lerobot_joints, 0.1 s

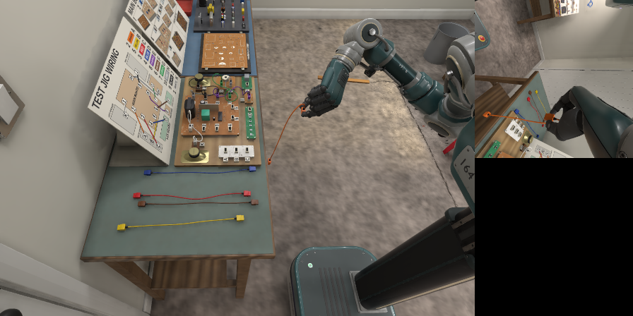R joints -34 19 58 132 -84 93 64, 274 -331 1002, 70 -1 -71, 1 100 0, 3, tips 16 34 124, 16 60 125, 7 45 63, -10 43 56, -22 42 51. Torso joints 779. Base. Camera 478 207 1550, -3 -57 -82, -100 3 1
{"j1.pos": -33.8, "j2.pos": 19.4, "j3.pos": 58.3, "j4.pos": 131.8, "j5.pos": -83.8, "j6.pos": 92.9, "j7.pos": 64.3, "grip.pos": 3, "thumb_x.pos": 15.5, "thumb_y.pos": 34.2, "thumb_z.pos": 123.9, "index_x.pos": 15.6, "index_y.pos": 59.7, "index_z.pos": 125.2, "middle_x.pos": 6.8, "middle_y.pos": 44.5, "middle_z.pos": 63.3, "ring_x.pos": -10.1, "ring_y.pos": 43.2, "ring_z.pos": 55.7, "little_x.pos": -22.0, "little_y.pos": 42.1, "little_z.pos": 50.8, "t1.pos": 778.5, "forward.pos": 0.0, "left.pos": 0.0, "turn_left.pos": 0.0}

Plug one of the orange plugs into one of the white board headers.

{"j1.pos": -33.8, "j2.pos": 19.4, "j3.pos": 58.3, "j4.pos": 131.8, "j5.pos": -83.8, "j6.pos": 92.9, "j7.pos": 64.3, "grip.pos": 0, "thumb_x.pos": 16.9, "thumb_y.pos": 47.0, "thumb_z.pos": 120.1, "index_x.pos": 17.6, "index_y.pos": 46.8, "index_z.pos": 121.3, "middle_x.pos": 6.7, "middle_y.pos": 44.5, "middle_z.pos": 63.6, "ring_x.pos": -10.3, "ring_y.pos": 43.5, "ring_z.pos": 55.4, "little_x.pos": -21.3, "little_y.pos": 41.2, "little_z.pos": 50.7, "t1.pos": 778.5, "forward.pos": 0.0, "left.pos": 0.0, "turn_left.pos": 0.0}
